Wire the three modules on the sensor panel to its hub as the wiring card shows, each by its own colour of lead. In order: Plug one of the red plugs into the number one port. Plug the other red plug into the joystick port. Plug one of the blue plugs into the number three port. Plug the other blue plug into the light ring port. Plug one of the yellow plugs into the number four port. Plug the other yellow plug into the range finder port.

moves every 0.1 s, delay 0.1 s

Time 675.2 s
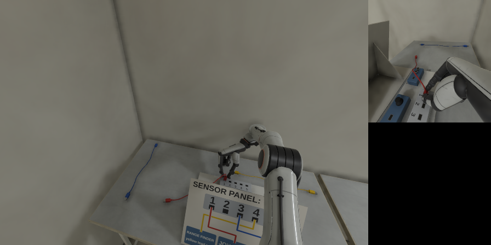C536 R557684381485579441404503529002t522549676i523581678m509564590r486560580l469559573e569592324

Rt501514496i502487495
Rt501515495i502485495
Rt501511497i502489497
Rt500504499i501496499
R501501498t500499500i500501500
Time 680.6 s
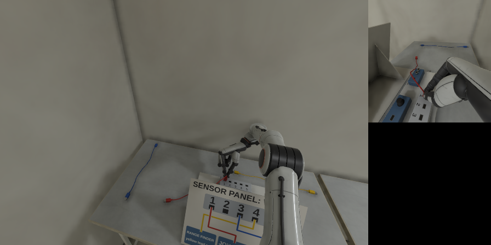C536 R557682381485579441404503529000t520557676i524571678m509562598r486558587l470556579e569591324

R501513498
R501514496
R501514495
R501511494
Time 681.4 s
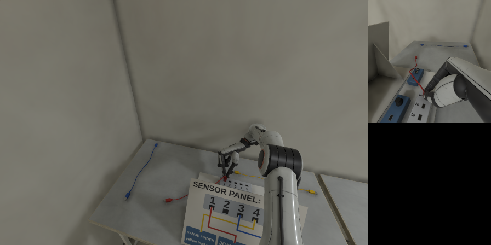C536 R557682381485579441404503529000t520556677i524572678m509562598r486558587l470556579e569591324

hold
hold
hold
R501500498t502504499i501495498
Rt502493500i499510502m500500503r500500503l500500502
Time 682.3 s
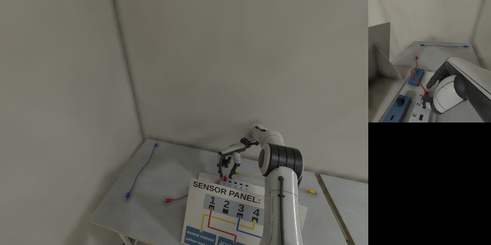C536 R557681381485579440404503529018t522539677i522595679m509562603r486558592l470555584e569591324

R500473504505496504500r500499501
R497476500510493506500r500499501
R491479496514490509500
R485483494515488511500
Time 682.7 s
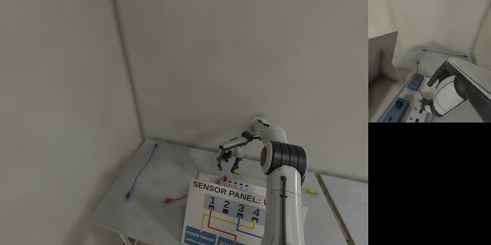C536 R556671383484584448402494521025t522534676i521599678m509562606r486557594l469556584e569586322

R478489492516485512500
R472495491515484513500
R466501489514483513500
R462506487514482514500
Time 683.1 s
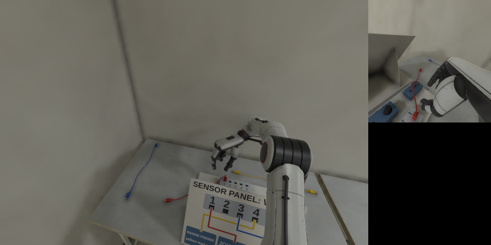C536 R545668381478591466403475495025t522534676i521599678m509562606r486557594l469556584e565578319

R460510486513481514500
R458513485513481514500
R457514484513481513500
R457513483513481513500
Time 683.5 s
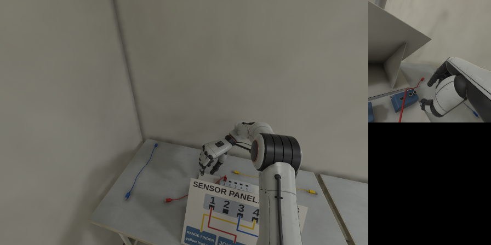C536 R527672376468592478416462462025t522534676i521599678m509562606r486557594l469556584e558576319

R458512482513481513500
R462510481514481513500
R464508480514481513500
R466507480514481512500
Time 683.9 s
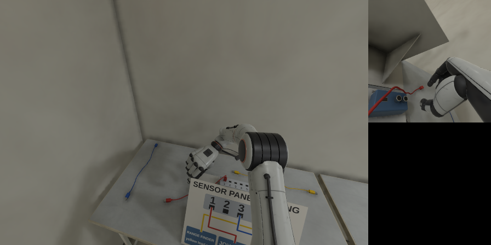C536 R509677369456589486439460431025t522534676i521599678m509562606r486557594l469556584e549574319

R469507482514482512500
R473506483514482513500
R476505484514482513500
R478505484514482513500
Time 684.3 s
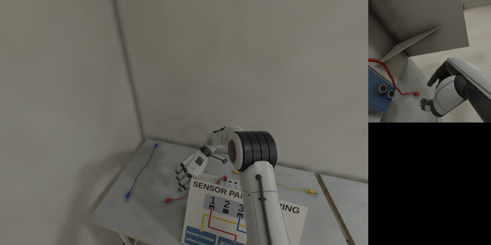C536 R495680362443582491469469410025t522534676i521599678m509562606r486557594l469556584e541572318

R483506486514482512500
R487507489515482513500
R491507492514484512500
R495507494511486510500
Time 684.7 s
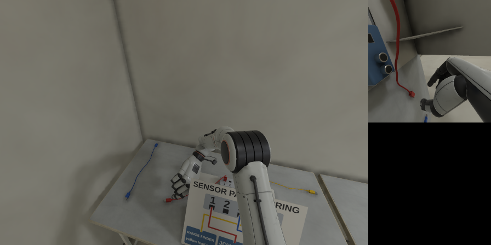C536 R487683357429570491502489401025t522534676i521599678m509562606r486557594l469556584e536571317

R497506496509490508500
R499504498507493506500
R501501498504496503500
R501500499
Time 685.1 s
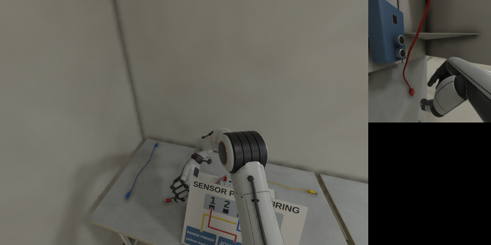C536 R485685356424564489514500401025t522534676i521599678m509562606r486557594l469556584e535572317

hold
hold
R498508498t500502500i500496500
R495516498500500499500t500505500i500494500
R494520498i500494500
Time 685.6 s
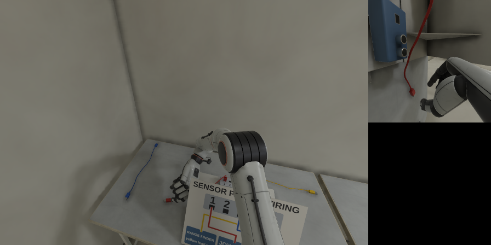C536 R485688356425565489514500401023t522535676i522597678m509562606r486557594l469556584e534574319

R495518498t500504500i500494499
R497518497t499503500i500494500
R498515498t499503500i500495500
R499511499t500504500i500495500
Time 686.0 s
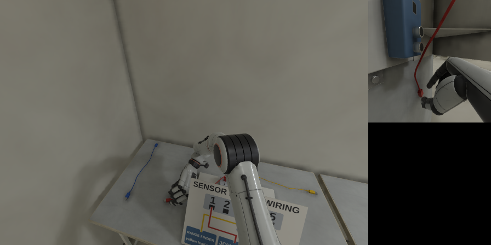C536 R483695355425565489515500401015t522540676i522590678m509562606r486557594l469556584e533578321

R500508499t500504500i500494500
R501505499t500504500i500494500
R501503499t500504500i501494500
R501501497t500504500i501493500
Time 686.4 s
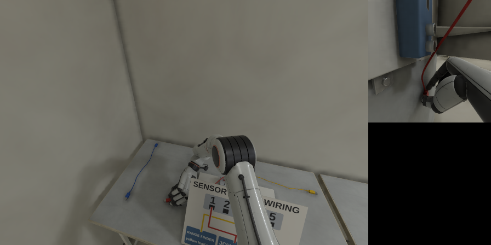C536 R482699355425565489515500401007t521545676i522584679m509562606r486557594l469556584e532580322

R501501496t500504500i501492499
Rt500502499i501495498
R501502498t501509498i502492497m500500497r500500498l501500498
Rt501514496i502486495m500499495r500500496l501501496
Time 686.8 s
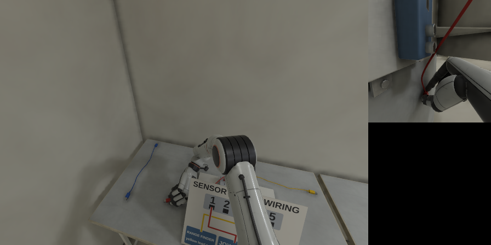C536 R482699355425565489514500401004t521546677i523580679m509562606r486557594l469556584e532580322

Rt502515495i503484494r500500496
R501500499t502515495i503483494m500500495r500500496l501501496
R502495500501500499500m500500495r500500496l501501497
R503488501501501499500m500500496r500501496l501501497
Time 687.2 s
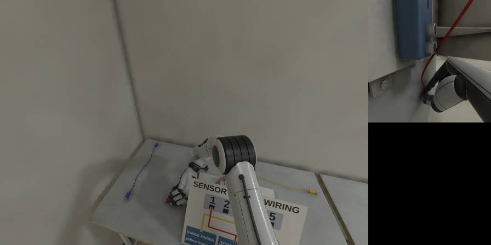C536 R482699354425565489514500401001t521548676i523580679m509562599r486557588l470557579e533579322

R506483505497505497500t501512497i502486495m500500496r500501496l500501497
R511482509492509493500t501508498i502490497m500500496r500501496l500501497
R517482513487513489500t501507498i502491497m500500496r500501496l500501497
R524481515484515487500t501509498i501490497m500500496r499501497l500501497
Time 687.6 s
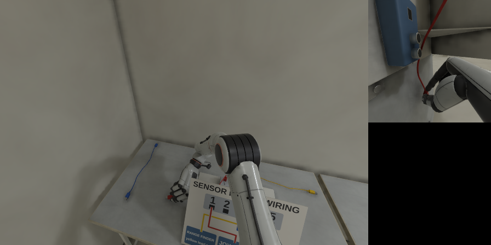C536 R485694357428569491507494400002t521548676i523580678m509562594r486558584l470558576e534577321

R532480514484517487500t501511497i501488496m500501497r499501497
R537479512485518486500t502513497i502487496m500501497r499502498
R542476508486518486500t502515496i503486495m500502498l500500499
R545474504486518486500t502516496i503484495m500501499r500502499
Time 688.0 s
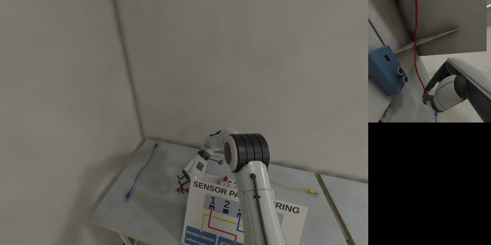C536 R498686363441580491479473406003t521547676i523579679m509563590r486559580l469559573e541577321

R547472500487519486500
R549470497488520486500
R549470494488520486500i502483494
R549471493488520486500
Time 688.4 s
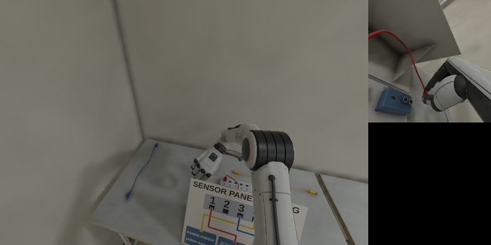C536 R522673364458590489443464426002t522548677i524580679m509564589r486561579l469559572e553567313

R547475492488520486500
R545478492488520487500
R542482492488520488500
R539486492487520488500
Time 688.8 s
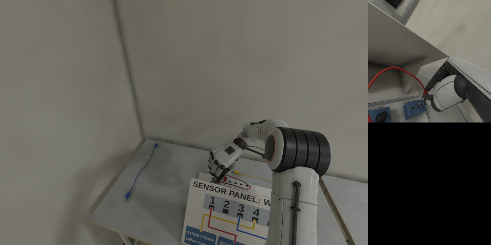C536 R543663360472595483417467455003t522548677i523580679m509564589r486561579l469559572e561560305

R537492493486520488500
R535497494486520488500
R531505494485519488500
R527511495484518489500
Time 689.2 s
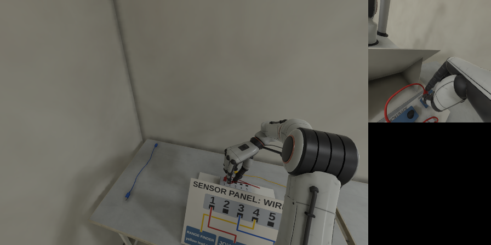C536 R557660357480594472404475485003t522548677i523580679m509564589r486561579l469559572e566559302

R523520497482517490500
R519526499482516490500
R513532499483514491500
R507532500486511493500
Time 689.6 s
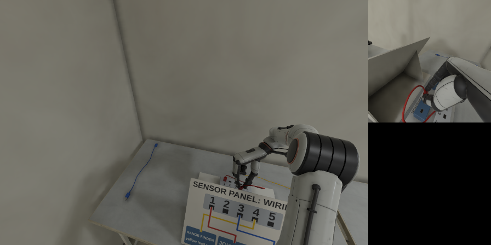C536 R568668355483586451402490516003t522548677i523580679m509564589r486561579l469559572e572566306

R502526501490507495500
R501518500494503497500
R499509500498501498500
R499502500t501516495i503482493
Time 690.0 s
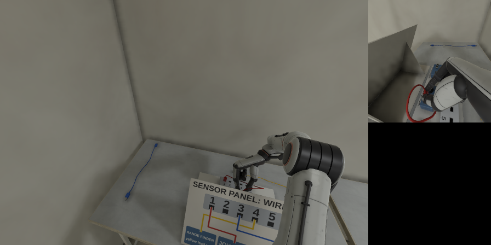C536 R570679354482577438404501529003t522548677i523580679m509564589r486561579l469559572e576575312

Rt501514496i503483494
Rt501510497i502488496
Rt501508498i501490497
R500500499500500500500
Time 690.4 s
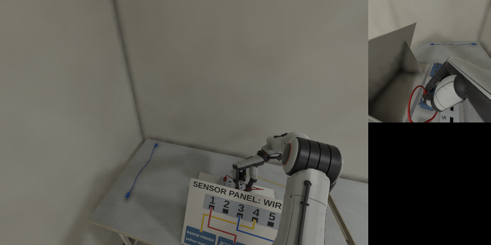C536 R570680355483577439404502529003t521547677i523579679m509564589r486561579l469559572e576575312

R501501500499501500500m500500501r500500501l501500501
R502503500498502500500
R502504500
R501505499
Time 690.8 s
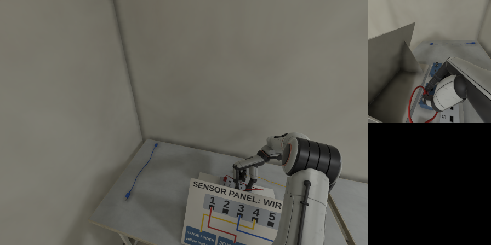C536 R570680355482576438405503531004t521547677i523579679m509564590r486561580l469559573e576576312

R500505499
R499505499
R500504499
R500504499
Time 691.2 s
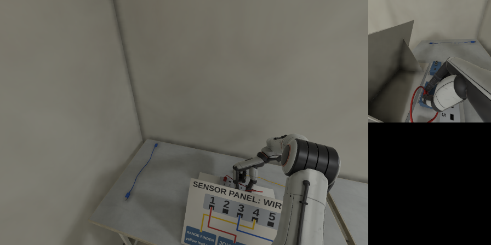C536 R570683355482576437405503531004t521547677i523579679m509564590r486561580l469559573e577577313

R500505499
R500505498t501511497i502488496
Rt500513497i502487496m500500499r499500499
Rt501514496i503485495l500500499
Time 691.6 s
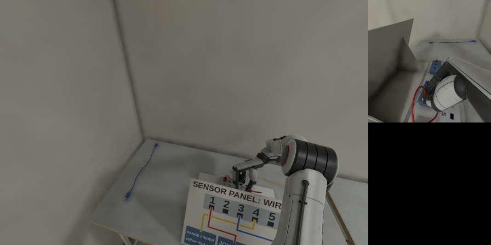C536 R570684355482576437405503531003t522547677i523579679m509564590r486561580l469559573e577578314

Rt501515496i503484495r500501499
Rt501517495i503482494
Ri502483494
Rt500513496i501489495m500500503r500499502l501499502
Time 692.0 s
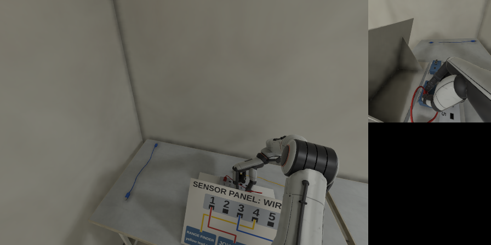C536 R570684355482576438405503531003t522547677i524579679m509564589r486561580l468559572e577578314

R501501498t500505499i500499498m500499506r500496505l501498507
R502501498t499500500i499506500m500496511r500497511l502496509
R502499498t500499500i499507500m499498511r500498507l501498509
R501496498i499506500
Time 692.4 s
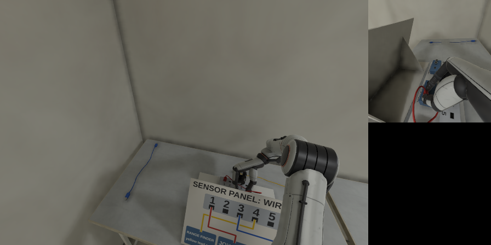C536 R571685355482576437405503531003t522548677i523582678m509562596r486558586l469556579e577578314

R500492499t500499500m500500503r500500503l500500503
R499491498i500501500m500500503
R499492497i500499500r500500503
R499495497r500500502
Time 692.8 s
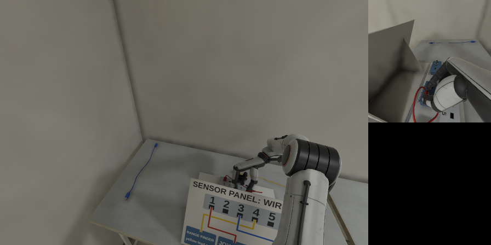C536 R571682355482576438405503531006t521547677i522587678m509561604r486557592l469555584e577577313

hold
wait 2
Rt500505500i500495500
hold
Rt500505500i501494500
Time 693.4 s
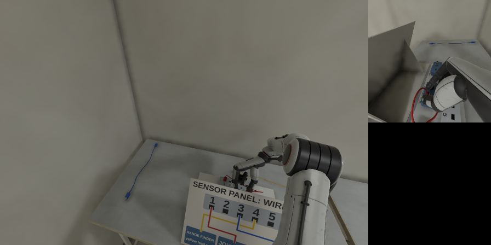C536 R571681354482576438405503531002t522549677i522583678m509561606r486557593l470555585e577576312

Rt500505500i501494500
Rt500505500i501494500
Rt500505500i501494500
Rt500504499i501495499
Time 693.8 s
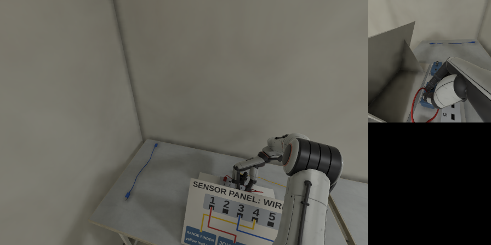C536 R571681354482576438405503531000t522554677i523578679m509561606r486557593l470555585e577576312

Rt500511496i501488496m500500497r500500497l501500497
R500502499t501518494i502482494m500499495r500500496l501501496
R500504499t501519494i503482493r500500496
R500506499m500500495r500500496l501501496
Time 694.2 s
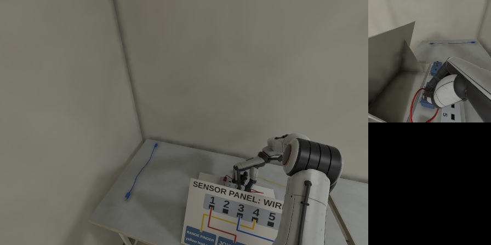C536 R571681354482576438405503531000t522554677i523575679m509561602r486557590l470556581e577576313

R500508499i503483494m500500495r500500496
R500510498m500500496r500501496l501501497
R500511498m500500496r500501496l500501497
R500509498m500500496r499501496l500501497
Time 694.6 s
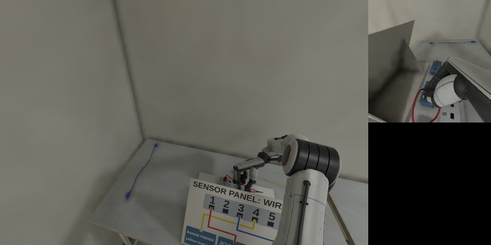C536 R571683355482576437405503531000t523555677i523575679m509561597r486558586l470557578e577577313

R500508498m500500496r499501496l500501497
R500505497m500501497l500501497
R499500496
R499497496m500502498r500502498l500501498
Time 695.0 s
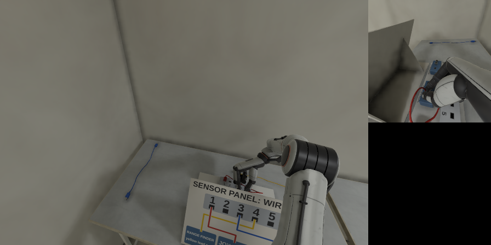C536 R571684355482576437405502531000t525555677i524576679m509561592r486559581l469559574e577578314

R499497497
R500497498
hold
hold
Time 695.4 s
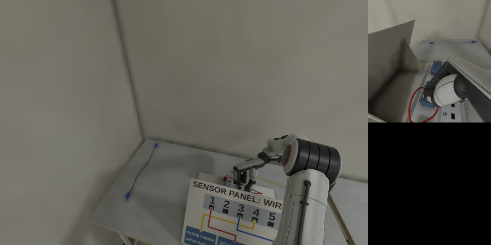C536 R571683354482576438405503531000t523556677i523577679m509563590r486560579l469560572e577576313

hold
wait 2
R499497499
hold
hold
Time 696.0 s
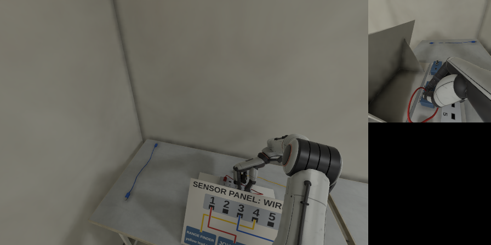C536 R571683354482576438405503531000t523556677i523577679m509563590r486560579l469560572e577576312

hold
Rt500515495i503483494r499501501l501499501
R500499500t500505497i501496498m500501505r500500505l501498505
Rt499495499i499508500m500499513r500497512l501497509
R501497503t499491500i499510499m500500509r500498508l501498507
R504494513t499491500i499510499m500500504l500499503
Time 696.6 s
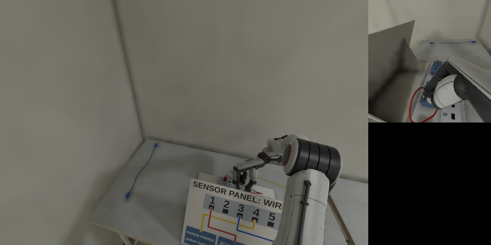C536 R571682354482576438405503531000t522553676i523580679m509562599r486558588l470557579e577576313

R506493521i499505499m500500503r500500503l500500502
R505496516t500499500i500501500m500500504l500500502
Rm500500505r500500503l501500502
R499499499m500499504r500499503l501500502
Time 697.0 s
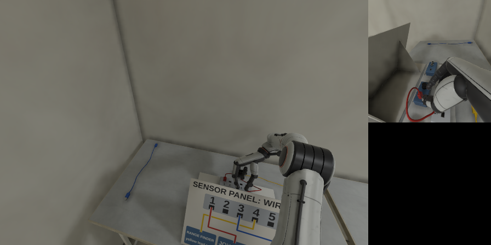C536 R573680361482576438405503531008t521546676i522587678m509563604r486558592l469556582e577581315

Rm500499504r500499503
Rl500499502
Rl500499501
R500500499m499500499
R500501499
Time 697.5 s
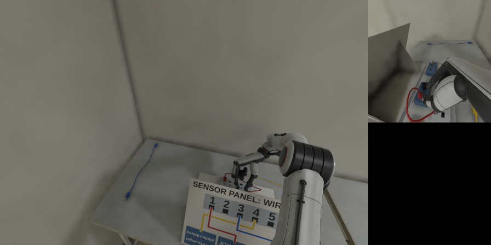C536 R573680361482576438405503531006t522547676i522586678m509562608r486557595l470555585e577581315

hold
Rm500500499r500500499
Rm500500498
hold
R501494501502502500500t500494500i499506500
R502485505505504500500t500488500i499512500m501499499r499500499
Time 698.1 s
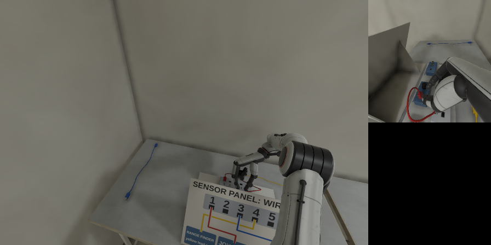C536 R573681361482576438405503531006t522547676i523586678m508562606r486557595l470555585e577581315

R503474510510507500500t500488500i499512500
R503467516515510500500t500493500
R500464523519512501500
R494467532522512501500m499501501r501500500
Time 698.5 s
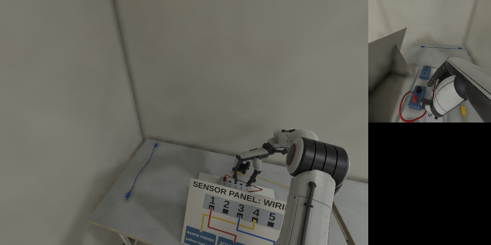C536 R574671366476584451409498540024t521534676i522598678m509561605r485557594l469555585e577572309

R488474539523511501500
R480484544523509502500
R473494545522507502500
R467501543521506502500
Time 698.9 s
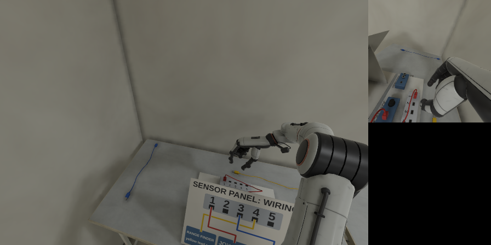C536 R567661388469594489417478551026t521534676i522599678m509562606r486557594l469555585e572561301

R463505540520505502500
R459508538519504501500
R455509535517502500500
R452509533516502499500
